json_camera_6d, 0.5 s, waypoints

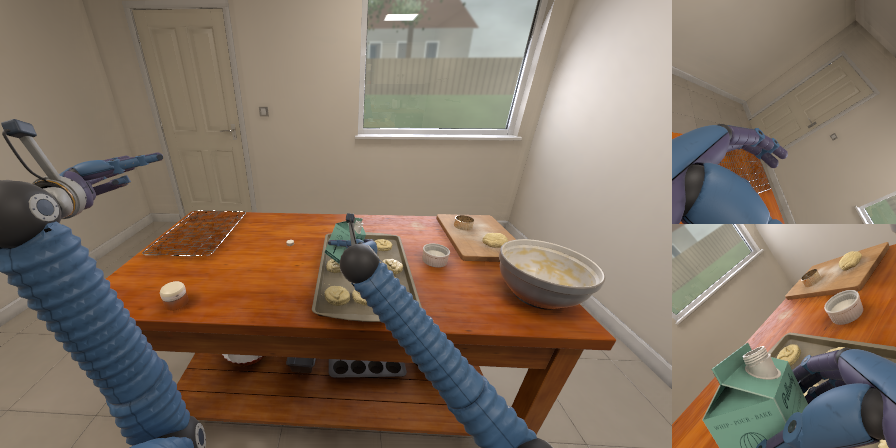R 26 58 844, -52 -9 85, 85 5 53, 76, tips 15 -2 142, 22 89 142, 6 88 143, -11 89 137. L -391 -126 564, 50 -46 73, 83 3 -55, 116, tips 15 27 139, 24 -111 142, 6 -111 142, -9 -31 71. Camera 567, 0 -90 -44
{"right": {"position": [0.026, 0.058, 0.844], "rotation": [0.088, -0.995, -0.049, 0.848, 0.049, 0.527], "gripper": 0.076, "thumb": [0.015, -0.002, 0.142], "index": [0.022, 0.089, 0.142], "middle": [0.006, 0.088, 0.143], "ring": [-0.011, 0.089, 0.137]}, "left": {"position": [-0.391, -0.126, 0.564], "rotation": [-0.235, -0.886, -0.400, 0.832, 0.030, -0.554], "gripper": 0.116, "thumb": [0.015, 0.027, 0.139], "index": [0.024, -0.111, 0.142], "middle": [0.006, -0.111, 0.142], "ring": [-0.009, -0.031, 0.071]}}

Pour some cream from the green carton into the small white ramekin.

{"right": {"position": [0.144, 0.034, 0.887], "rotation": [0.260, -0.965, 0.016, 0.895, 0.247, 0.372], "gripper": 0.061, "thumb": [0.015, 0.027, 0.144], "index": [0.021, 0.062, 0.138], "middle": [0.006, 0.071, 0.139], "ring": [-0.011, 0.082, 0.137]}, "left": {"position": [-0.391, -0.126, 0.563], "rotation": [-0.233, -0.886, -0.400, 0.832, 0.031, -0.554], "gripper": 0.116, "thumb": [0.015, 0.027, 0.139], "index": [0.024, -0.111, 0.142], "middle": [0.006, -0.111, 0.142], "ring": [-0.009, -0.031, 0.071]}}
